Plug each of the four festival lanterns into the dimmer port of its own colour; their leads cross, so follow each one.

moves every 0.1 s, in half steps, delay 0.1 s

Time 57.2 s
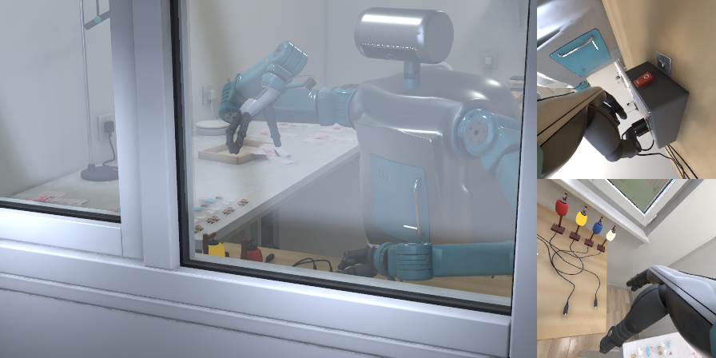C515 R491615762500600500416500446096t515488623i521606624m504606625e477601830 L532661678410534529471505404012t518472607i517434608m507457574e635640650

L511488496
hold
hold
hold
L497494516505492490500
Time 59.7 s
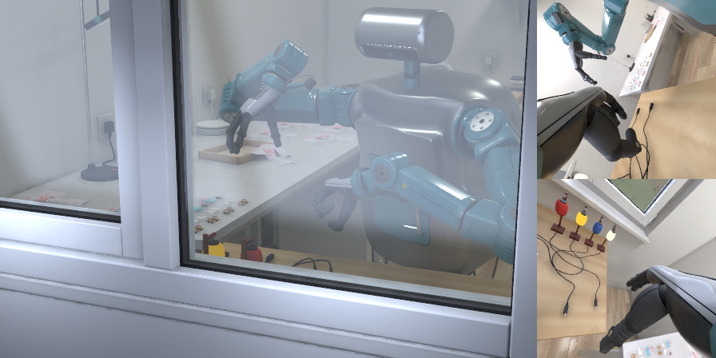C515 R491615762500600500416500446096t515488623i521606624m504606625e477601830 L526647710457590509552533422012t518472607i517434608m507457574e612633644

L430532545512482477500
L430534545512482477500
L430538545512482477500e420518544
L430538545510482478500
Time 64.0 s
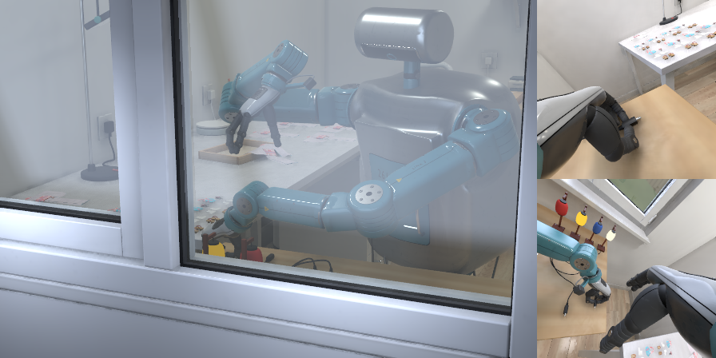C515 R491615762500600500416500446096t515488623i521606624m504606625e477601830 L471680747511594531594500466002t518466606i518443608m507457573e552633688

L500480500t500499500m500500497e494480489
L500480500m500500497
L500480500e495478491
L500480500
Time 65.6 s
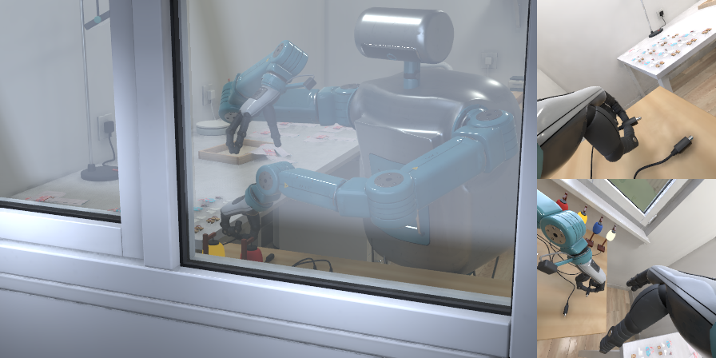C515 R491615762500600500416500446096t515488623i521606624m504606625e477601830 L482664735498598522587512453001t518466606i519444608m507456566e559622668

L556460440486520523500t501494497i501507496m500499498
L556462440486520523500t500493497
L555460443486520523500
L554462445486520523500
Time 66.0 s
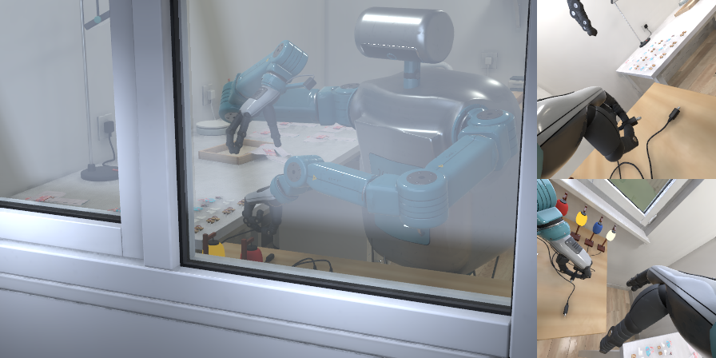C515 R491615762500600500416500446096t515488623i521606624m504606625e477601830 L493656723483598514577522440001t518465606i519444608m507455563e571618654

L546474452486520523500t501494497
L537486457488520523500
L532492461488520523500
L530492463486520523500t501496499i501505498e555488474
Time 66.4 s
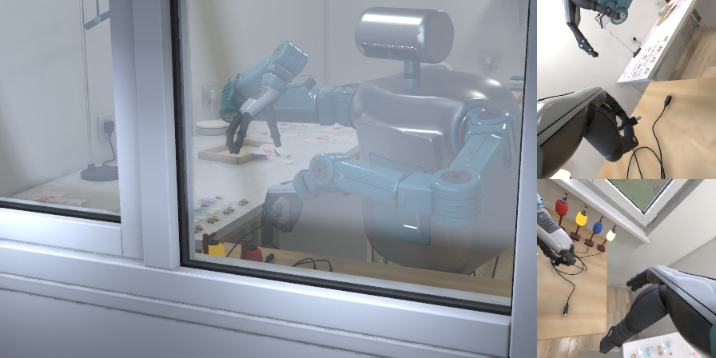C515 R491615762500600500416500446096t515488623i521606624m504606625e477601830 L502651713468594508563528428001t518465606i519444608m507455563e585615645

L531490465487518525500t500498499i500503498
L533492464487518525500i501503498m500501501
L535494466486520523500
L533494464486520523500m500501502
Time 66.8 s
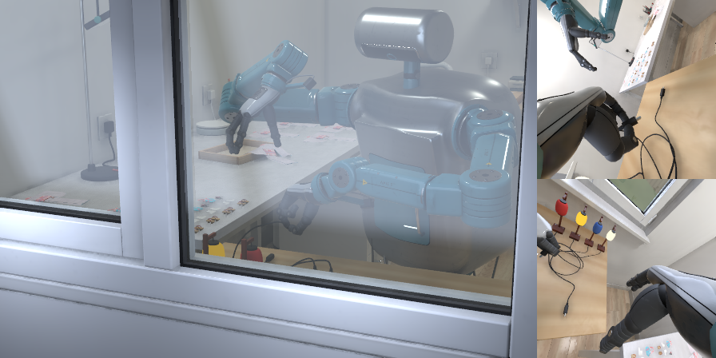C515 R491615762500600500416500446096t515488623i521606624m504606625e477601830 L508649705452588505547530417001t518466606i519444608m507455563e597613640

L533494464486520523500
L532494462486520523500
L532494461487520525500
L530496461487520525500
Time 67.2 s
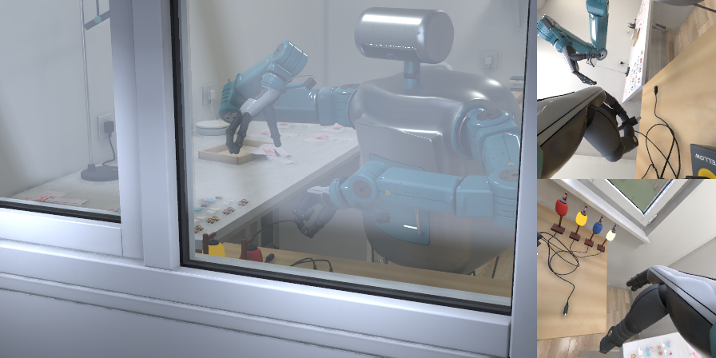C515 R491615762500600500416500446096t515488623i521606624m504606625e477601830 L514647697438579505529529409001t518466606i519444608m507456565e610613638

L530496461486520523500
L532496461486520523500
L532496461487520525500
L532498461487518525500
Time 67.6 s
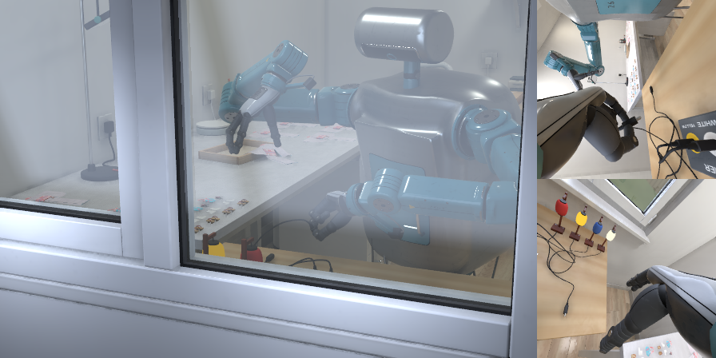C515 R491615762500600500416500446096t515488623i521606624m504606625e477601830 L521645689426567508512524403001t518466606i519444608m507456565e622615638

L531498459487518525500
L528498462486518523500
L517498476492512515500
hold
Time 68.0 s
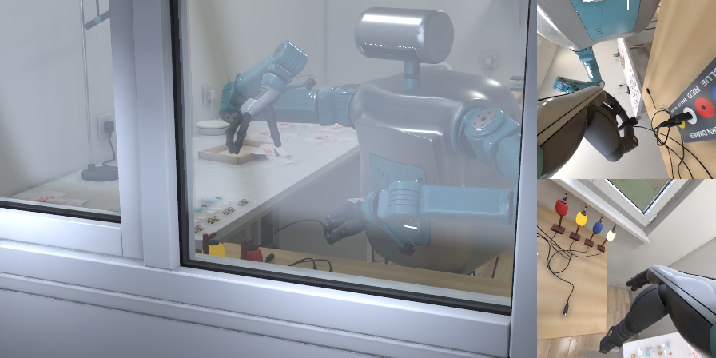C515 R491615762500600500416500446096t515488623i521606624m504606625e477601830 L526644682417555512496515401001t518466606i519444608m507456565e632616640

L500500500498502501500
hold
hold
hold
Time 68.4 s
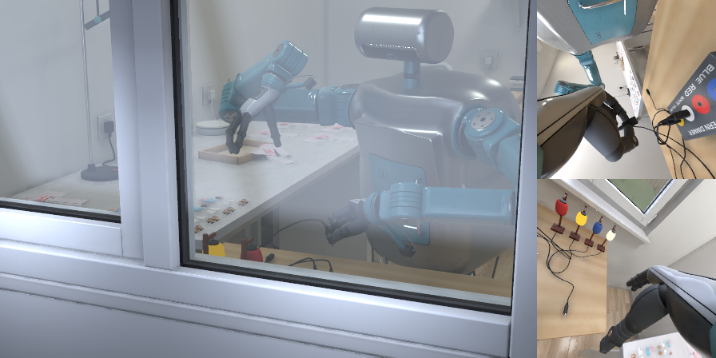C515 R491615762500600500416500446096t515488623i521606624m504606625e477601830 L527644681417554513494515401001t518466606i519444608m507456565e633616640

L512508492496506508500e513494502
L525516486491512518500
L532520481490514520500
L530520482490516520500
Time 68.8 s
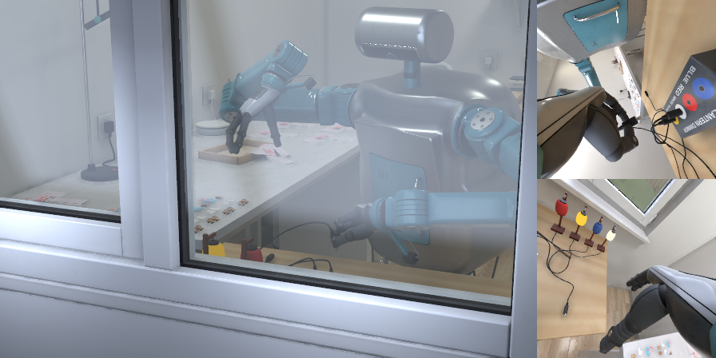C515 R491615762500600500416500446096t515488623i521606624m504606625e477601830 L530646680414548515488510401001t518466606i519444608m507456565e635616640

L529520480490516520500
L527522481490514520500
L517526488495510512500e511516507
L505530494500504506500
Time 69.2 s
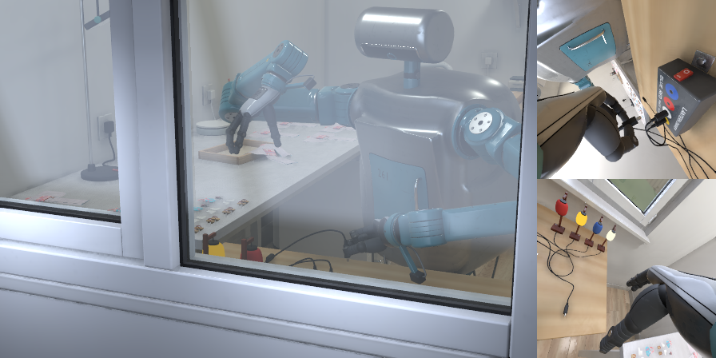C515 R491615762500600500416500446096t515488623i521606624m504606625e477601830 L536650676410537522477501403001t518466606i519444608m507456565e640616642

L500532500503500503500e498532507
L500530500505500503500
L498530501e499536511
L496526501503500501500
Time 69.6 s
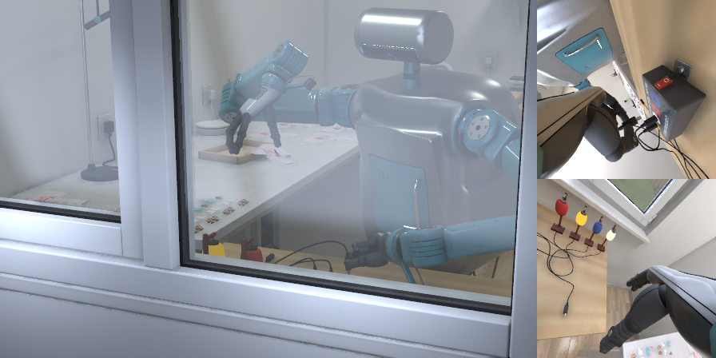C515 R491615762500600500416500446096t515488623i521606624m504606625e477601830 L536657676409534524476503403001t518466606i519444608m507456565e641621643

L499518503503500501500
hold
hold
hold
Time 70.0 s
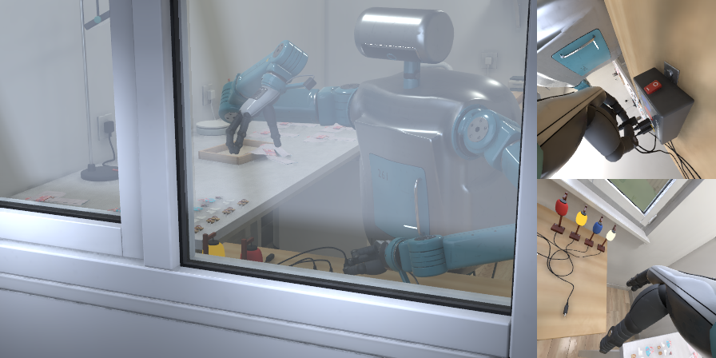C515 R491615762500600500416500446096t515488623i521606624m504606625e477601830 L535659676409533524476504403001t518466606i519444608m507456565e640626645

hold
L502504499e501510504
L502508499501500502500
L500510500503500503500
L499510498e501518508
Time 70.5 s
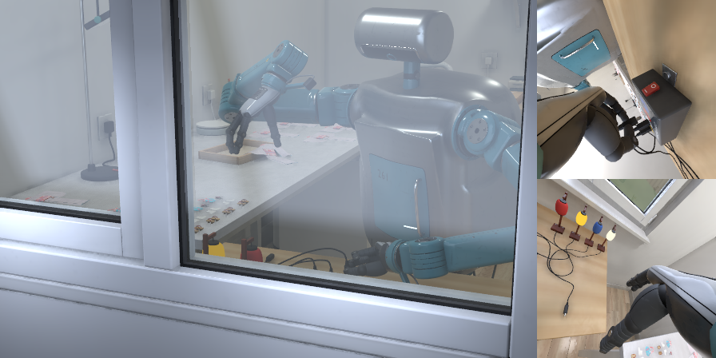C515 R491615762500600500416500446096t515488623i521606624m504606625e477601830 L536661676409532524476504403001t518466606i519444608m507456565e640627645

L499510498501500504500
L500510500
L500506500
Lt501498499i500504498
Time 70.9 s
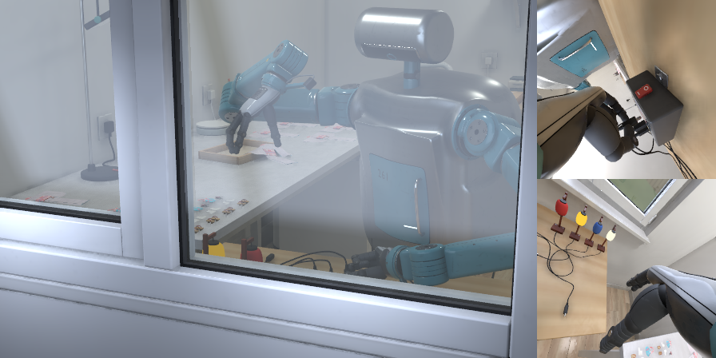C515 R491615762500600500416500446096t515488623i521606624m504606625e477601830 L535662676408530525475504403001t518466606i519444608m507456565e640630647

hold
hold
hold
L500502500e502512506
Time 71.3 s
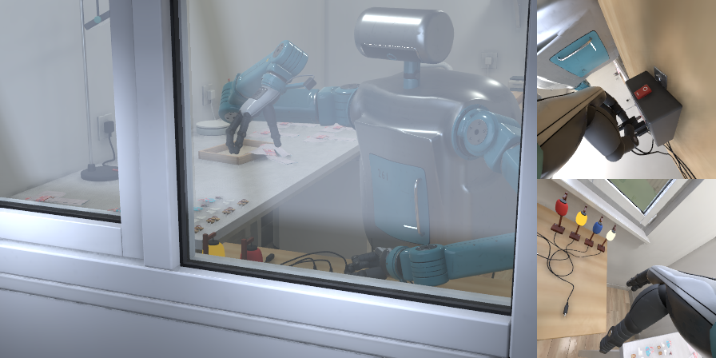C515 R491615762500600500416500446096t515488623i521606624m504606625e477601830 L536662676408530525476504403001t519466606i519444608m507456565e640630647

L500506500
L500508500
L500508500e501514508
hold
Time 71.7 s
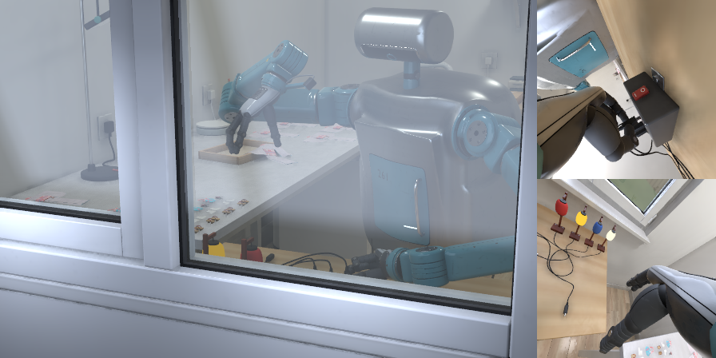C515 R491615762500600500416500446096t515488623i521606624m504606625e477601830 L536663676408530525475504403001t518466606i519444608m507456565e641632648

Lt501497499
Lt501496499i501505498m500499499
Li501506497m500499498
Lt501495498
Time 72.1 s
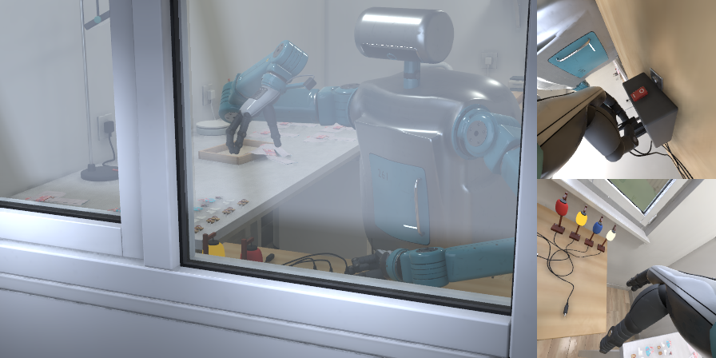C515 R491615762500600500416500446096t515488623i521606624m504606625e477601830 L536664676408530525475504403001t518466606i519444608m507455565e641634648

Lt501490495i502510494
Lt502485492i503514491
hold
Li503515491
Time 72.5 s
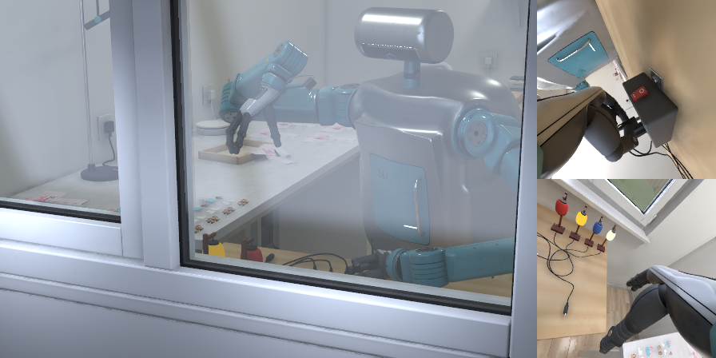C515 R491615762500600500416500446096t515488623i521606624m504606625e477601830 L536664676408530525475504403001t518465606i519444608m507455563e641634648

L500504500
L498508501i503515490
L498510501e501516508
L500512500
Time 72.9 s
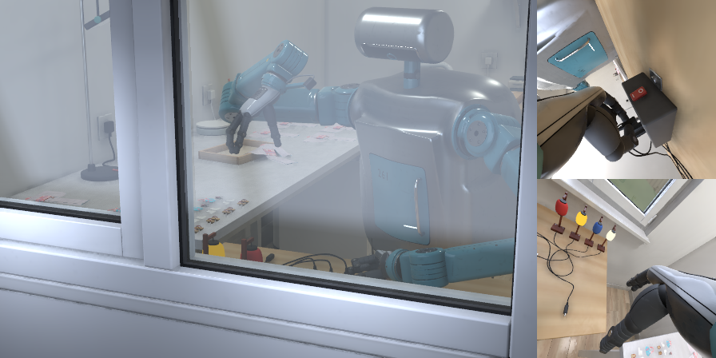C515 R491615762500600500416500446096t515488623i521606624m504606625e477601830 L535664676408530525475504403000t518465606i519444608m507455563e641634649

L500514500502500499500e501518510
L501514502
L500516500e501518510
L500516500
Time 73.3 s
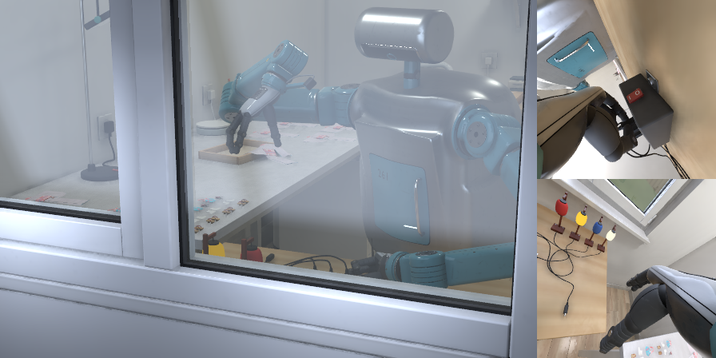C515 R491615762500600500416500446096t515488623i521606624m504606625e477601830 L535665676408530525475505403000t517465605i519445608m507455563e640637650

Le501516510
L502512499
hold
hold
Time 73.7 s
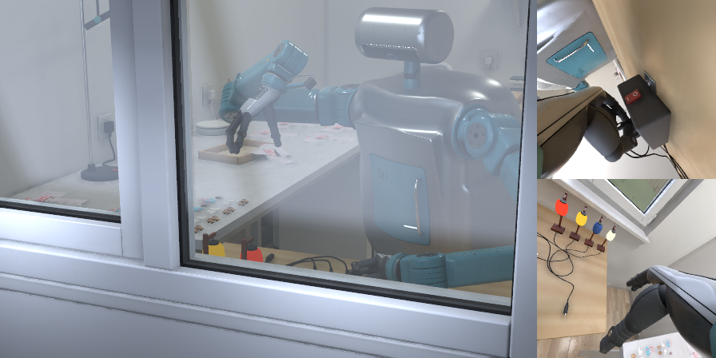C515 R491615762500600500416500446096t515488623i521606624m504606625e477601830 L535666676408530525475505403000t517465605i519444608m507455563e640639651

L500508500t504487494i503513492m500500499
L500504500t504490496i502511494e502510506
L500500500t504492497i502509495
L500498500t503494498i502508496e501510508
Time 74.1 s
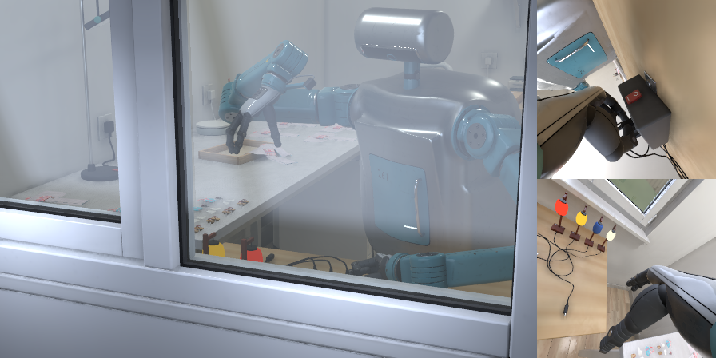C515 R491615762500600500416500446096t515488623i521606624m504606625e477601830 L535666676408530525476505403000t517465606i519444608m507455562e641640652

L499496498t502494498i501507496
L499494498t501495498i500506496e501512508
Lt501496499i500505497
hold
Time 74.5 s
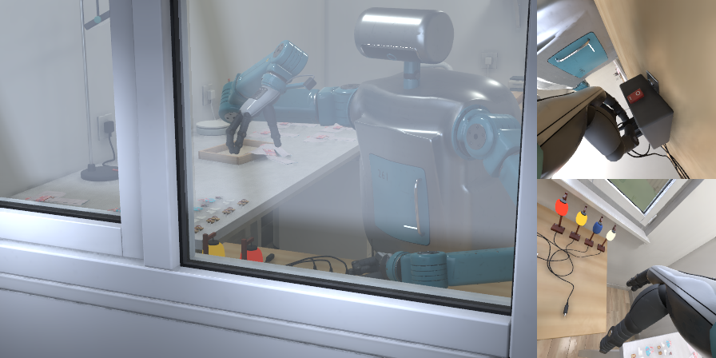C515 R491615762500600500416500446096t515488623i521606624m504606625e477601830 L536665676408530525476505403001t519466606i519444608m507455562e641642653

hold
hold
hold
Lt500498499i501502499
L498500501t499500500i500501500e498510507
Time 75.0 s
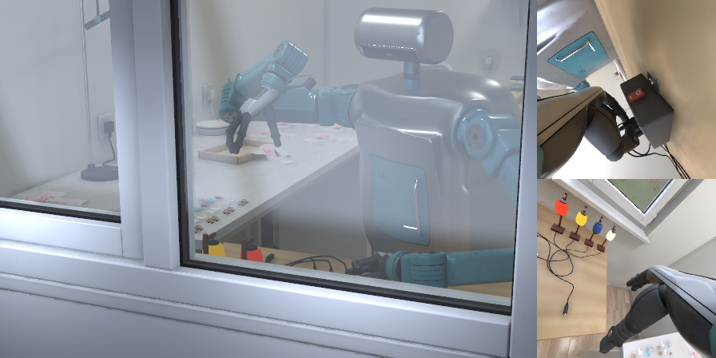C515 R491615762500600500416500446096t515488623i521606624m504606625e477601830 L536665676408530525475505403002t520466607i519444608m507455562e641642653

Lt500501500i500499500
L502500499t500502500i499498500e501514510
L514490498t500503500i500498499e512508513
L528480495t500503500i500498499e525500511
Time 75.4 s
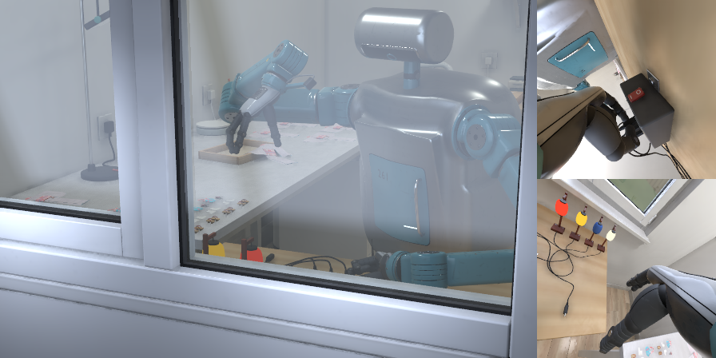C515 R491615762500600500416500446096t515488623i521606624m504606625e477601830 L536665676408530525476505403004t520467607i519442609m507455562e641644655

L536472493t499506500i499492499m500501504
L531474492t499503500i499492500m500502507e529490505
L519484494t498502500i499494500m499501508
Lm499501507
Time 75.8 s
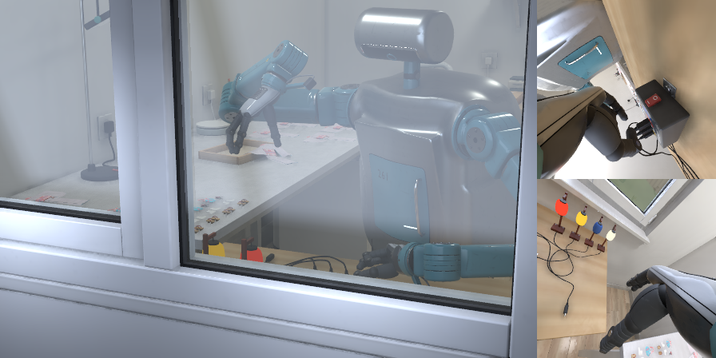C515 R491615762500600500416500446096t515488623i521606624m504606625e477601830 L542659674408530525476505403012t519473607i518436607m507456566e646643656

Lm500500505
L500500500
Lm500499502
L502494506503496495500
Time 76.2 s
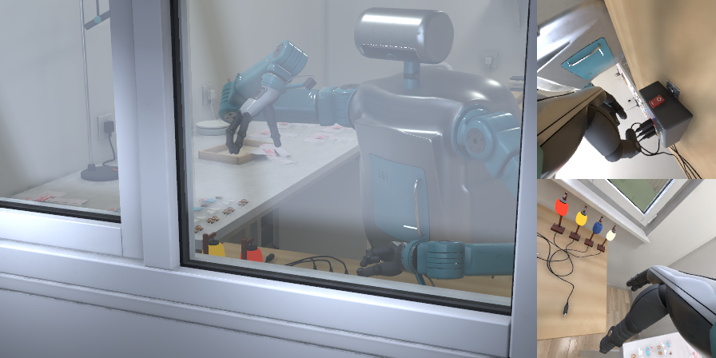C515 R491615762500600500416500446096t515488623i521606624m504606625e477601830 L543659674408530525475505403012t518473607i517434608m506457573e647643657

L503482516506490487500
L504470526509488482500
L503466528510486480500
L502466527510486478500
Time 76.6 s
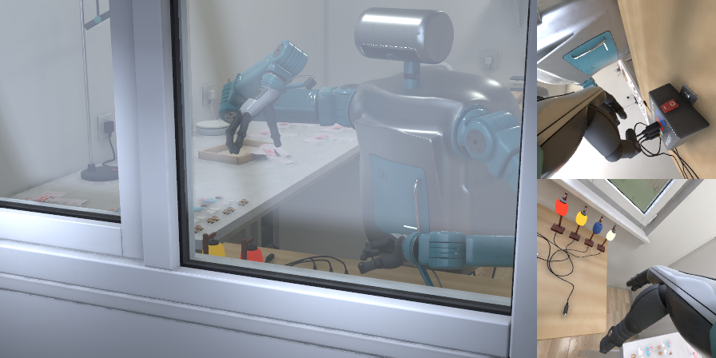C515 R491615762500600500416500446096t515488623i521606624m504606625e477601830 L543656677409536521482510402013t518473607i517434608m506456574e649639656

L502466527510486478500
L497472530510486478500
L486482536512484477500
L477490539512484477500
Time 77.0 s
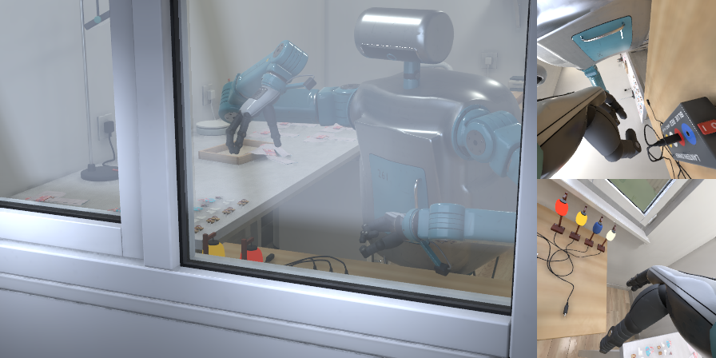C515 R491615762500600500416500446096t515488623i521606624m504606625e477601830 L543649682414550514495519402013t518473607i517434608m506456574e651630652

L475492540512484477500
L477490539512484477500
L477492539514484477500
L475492540513484475500
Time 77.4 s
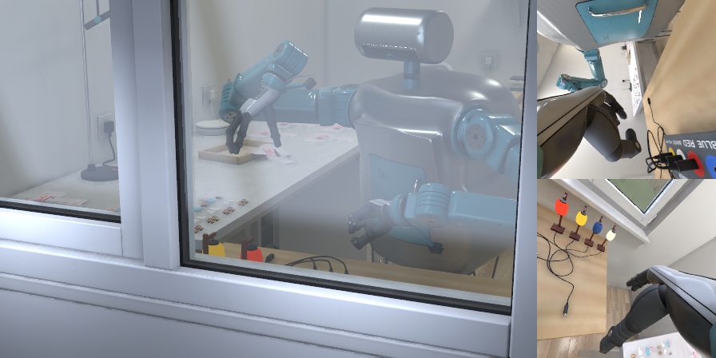C515 R491615762500600500416500446096t515488623i521606624m504606625e477601830 L539648690422562509510527404013t518473607i517434608m506456574e645627647

L475492540513484475500
L477492539513482475500
L477494539513482475500
L476492537512484477500
